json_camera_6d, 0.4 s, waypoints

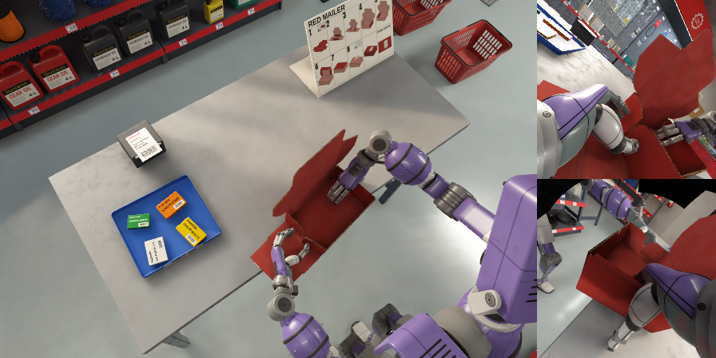R 273 42 1355, -9 45 89, -71 59 -37, 96, tips 15 -12 123, 21 104 125, 4 107 124, -12 107 122. L 97 194 1236, 68 -54 49, 71 65 -27, 51, tips 15 -14 124, 21 -81 126, 4 -81 125, -12 -81 122. Base. Camera 1235, 6 -43 -90
{"right": {"position": [0.273, 0.042, 1.355], "rotation": [0.694, 0.669, -0.267, -0.714, 0.593, -0.371], "gripper": 0.096, "thumb": [0.015, -0.012, 0.123], "index": [0.021, 0.104, 0.125], "middle": [0.004, 0.107, 0.124], "ring": [-0.012, 0.107, 0.122]}, "left": {"position": [0.097, 0.194, 1.236], "rotation": [0.176, -0.534, -0.827, 0.710, 0.651, -0.269], "gripper": 0.051, "thumb": [0.015, -0.014, 0.124], "index": [0.021, -0.081, 0.126], "middle": [0.004, -0.081, 0.125], "ring": [-0.012, -0.081, 0.122]}, "base": [0.000, 0.000, 0.000]}

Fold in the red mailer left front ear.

{"right": {"position": [0.273, 0.047, 1.363], "rotation": [0.693, 0.663, -0.283, -0.718, 0.602, -0.348], "gripper": 0.096, "thumb": [0.015, -0.013, 0.123], "index": [0.021, 0.106, 0.125], "middle": [0.002, 0.107, 0.126], "ring": [-0.012, 0.106, 0.122]}, "left": {"position": [0.103, 0.185, 1.242], "rotation": [0.169, -0.540, -0.824, 0.711, 0.646, -0.277], "gripper": 0.051, "thumb": [0.016, -0.015, 0.124], "index": [0.021, -0.081, 0.126], "middle": [0.004, -0.080, 0.125], "ring": [-0.012, -0.081, 0.122]}, "base": [0.000, 0.000, 0.000]}
